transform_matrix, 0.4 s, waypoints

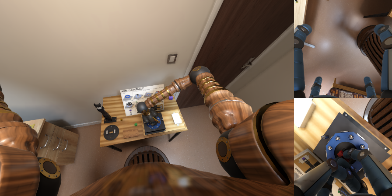R 426 -113 103, -3 -34 -94, 7 94 -34, 0, tips 0 33 117, 14 0 179, 0 -6 152, -15 0 180. L 0 674 421, 0 -1 -100, 95 -32 1, 195, tips 0 110 179, 110 0 179, 0 -110 179, -110 0 179. Base. Camera 106 -6 988, 54 -7 -84, -13 -99 0
right matrix: -0.997 0.070 -0.027 0.426 0.075 0.936 -0.343 -0.113 0.001 -0.344 -0.939 0.103; gripper: 0.000; thumb: 0.000 0.033 0.117; index: 0.014 0.000 0.179; middle: 0.000 -0.006 0.152; ring: -0.015 0.000 0.180
left matrix: 0.322 0.947 0.004 0.000 0.947 -0.321 -0.007 0.674 -0.005 0.006 -1.000 0.421; gripper: 0.195; thumb: 0.000 0.110 0.179; index: 0.110 0.000 0.179; middle: 0.000 -0.110 0.179; ring: -0.110 0.000 0.179
base: 0.000 0.000 0.000

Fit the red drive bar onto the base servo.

right matrix: -1.000 0.005 -0.004 0.426 0.006 0.939 -0.345 -0.114 0.002 -0.345 -0.939 0.098; thumb: 0.000 0.034 0.120; index: 0.003 -0.001 0.173; middle: 0.000 -0.012 0.147; ring: -0.004 0.000 0.174
left matrix: 0.321 0.947 0.004 0.000 0.947 -0.321 -0.007 0.674 -0.005 0.006 -1.000 0.421
